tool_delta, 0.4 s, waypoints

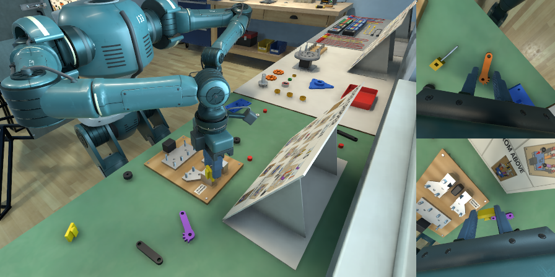R 1 406 413, 0 100 -1, 42 -1 -91, 35. L 10 481 813, 0 100 0, 15 0 99, 30. Base. Camera 1352, -1 61 79, 100 2 0

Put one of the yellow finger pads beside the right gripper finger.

R535434530501500450487 L500500500500500500500 B499500500
